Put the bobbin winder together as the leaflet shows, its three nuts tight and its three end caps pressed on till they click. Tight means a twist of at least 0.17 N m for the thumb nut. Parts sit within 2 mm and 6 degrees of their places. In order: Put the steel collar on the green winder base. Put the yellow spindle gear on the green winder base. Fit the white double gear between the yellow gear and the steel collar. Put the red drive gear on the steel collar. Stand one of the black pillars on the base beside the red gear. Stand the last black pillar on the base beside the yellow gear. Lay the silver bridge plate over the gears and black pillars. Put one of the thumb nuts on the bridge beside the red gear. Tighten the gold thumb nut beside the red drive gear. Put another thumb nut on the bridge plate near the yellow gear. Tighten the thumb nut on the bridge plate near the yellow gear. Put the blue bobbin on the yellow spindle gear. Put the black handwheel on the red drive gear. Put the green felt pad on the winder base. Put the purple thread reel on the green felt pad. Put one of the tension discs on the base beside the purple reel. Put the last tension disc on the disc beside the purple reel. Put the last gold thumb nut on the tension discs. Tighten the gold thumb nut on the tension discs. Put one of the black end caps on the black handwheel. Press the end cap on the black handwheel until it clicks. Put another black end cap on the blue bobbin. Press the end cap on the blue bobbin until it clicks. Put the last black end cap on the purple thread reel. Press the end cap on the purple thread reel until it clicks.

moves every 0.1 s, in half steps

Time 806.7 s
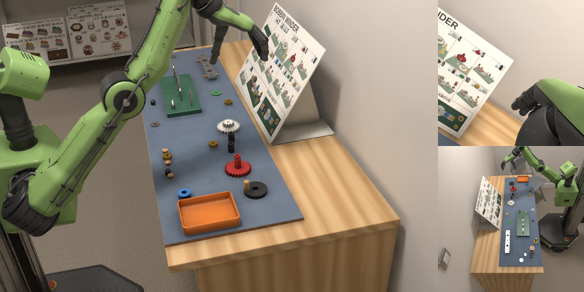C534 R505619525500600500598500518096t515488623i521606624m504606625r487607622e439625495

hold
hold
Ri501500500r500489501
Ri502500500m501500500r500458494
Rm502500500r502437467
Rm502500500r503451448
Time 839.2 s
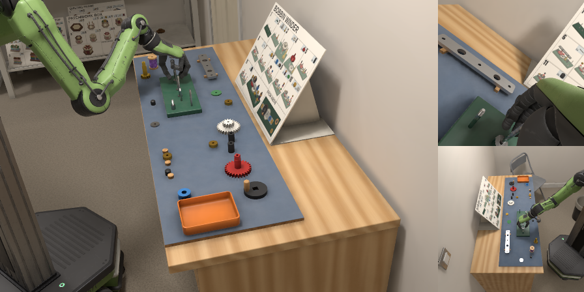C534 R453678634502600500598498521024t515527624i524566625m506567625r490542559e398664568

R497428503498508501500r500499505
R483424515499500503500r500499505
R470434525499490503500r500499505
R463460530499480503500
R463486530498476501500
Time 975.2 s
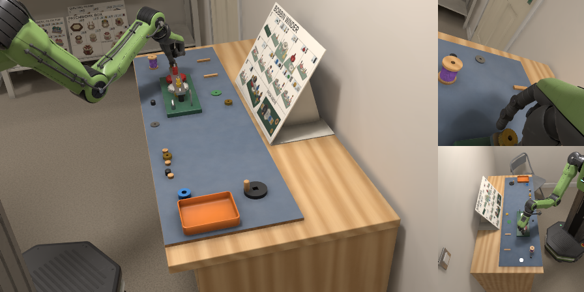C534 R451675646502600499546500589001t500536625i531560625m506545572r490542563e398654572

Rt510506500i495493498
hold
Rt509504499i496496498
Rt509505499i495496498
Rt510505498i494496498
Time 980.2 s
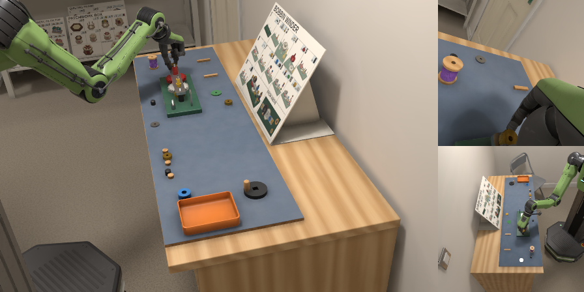C534 R451675646502600499545500589009t517531624i515566625m506545572r490542563e398654572

Rt500494500i499504500
Rt497496500i503503500
Rt490499500i509500500
Rt485504500i514496500
Rt485508500i513493500
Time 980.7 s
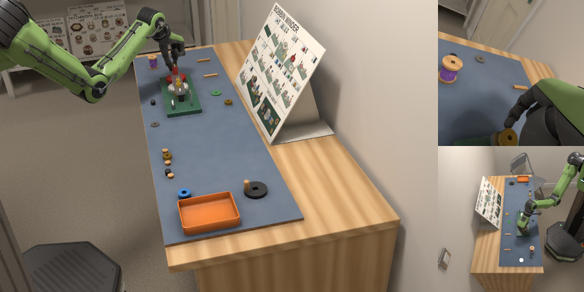C534 R451675646502600499546500589014t507527624i524569625m506545572r490542563e398654572

R499500503t492509500i507492500
Rt501510500i500492499
Rt507510499i495490498
Rt508510499i494491498
R500500500t509505500i496495499
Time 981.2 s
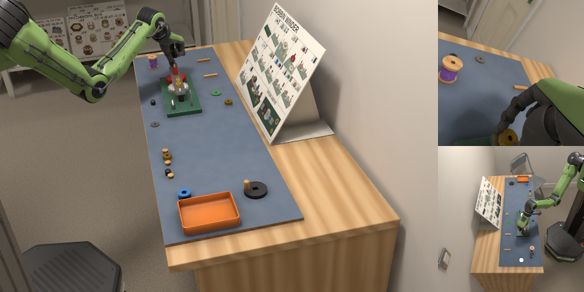C534 R451675646502600499546500589000t501538624i528558625m506545572r490542563e398654572

Rt509505499i496496498
Rt510505499i496496498
Rt511505498i495496497
Rt511506498i494495498
Rt511507497i493495497
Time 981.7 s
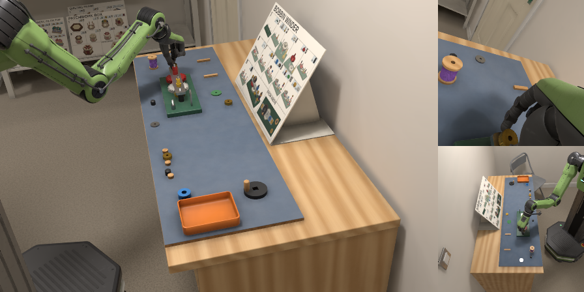C534 R451675646502600499545500589005t507533625i523562625m506545572r490542563e398654572

Rt511508497i494494497
Ri495492497
Rt507509497i498492498
Rt503497500i498503500
Rt501494500i499505500
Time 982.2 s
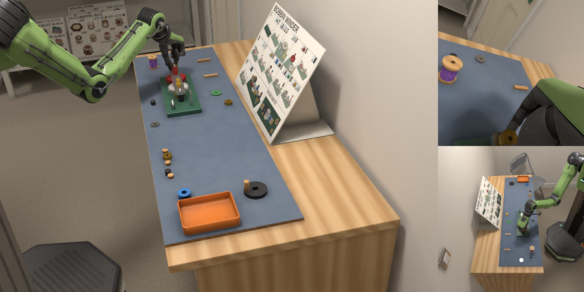C534 R451675646502600499545500589009t516531624i515566625m506545572r490542563e398654572

Rt500495500i501505500
Rt493497500i506502500
R501500497t487502500i512498500
Rt484507500i514494500
Rt489509500i510492500
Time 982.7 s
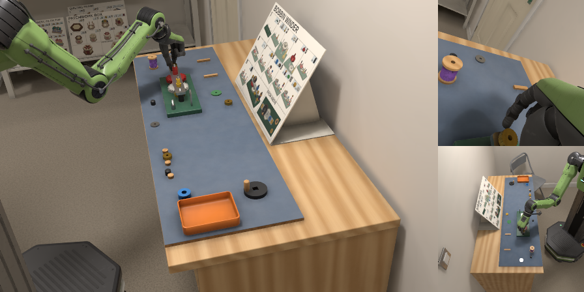C534 R451675646502600499546500589012t503529625i527567625m506545572r490542563e398654572

Rt497509500i503492500
Rt506510500i497491499
Rt509510499i494490498
Rt508505499i495494498
Rt508504499
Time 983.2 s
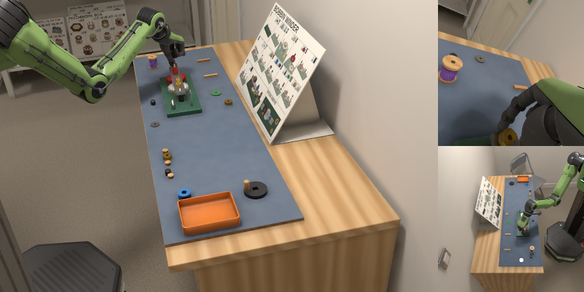C534 R451675646502600499546500589000t502538624i528559625m506545572r490542563e398654572

Rt508504499i495495498
Rt509504499i495495498
Rt510504498i494495497
Rt511505498i494494497
Rt511506497i494493497
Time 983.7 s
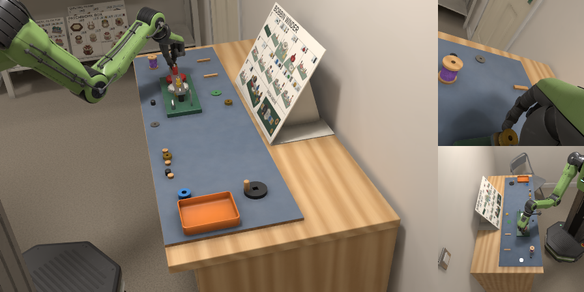C534 R451675646502600499546500589006t508533624i522564625m506545572r490542563e398654572

Rt510508497i495492497
Ri496491498
Rt503498500i497501500
Rt502495500i498504500
Rt501494500
